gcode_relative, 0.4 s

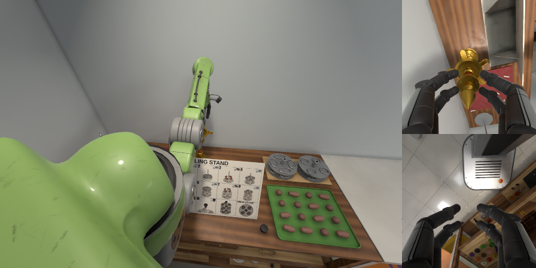R 192 -176 808, 0 0 -100, 0 100 0, 29, tips 18 -23 147, 18 23 146, -18 23 146, -18 -23 147. L 514 563 1168, 0 0 -100, -87 -50 0, 38, tips 18 27 147, 18 -27 147, -18 -27 147, -18 28 147. Base. Head 50 42. Camera 86 66 1654, 48 57 -67, 77 -64 0

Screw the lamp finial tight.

T2 G91 G1 X0.5 Y-1.1 Z-1.5 A0.0 B0.0 C0.0 S25.0
T2 M100 (thumb) 0.0 -7.7 0.0
T2 M100 (index) 0.0 6.8 -0.1
T2 M100 (middle) 0.0 7.9 0.1
T2 M100 (ring) 0.0 -6.9 0.1
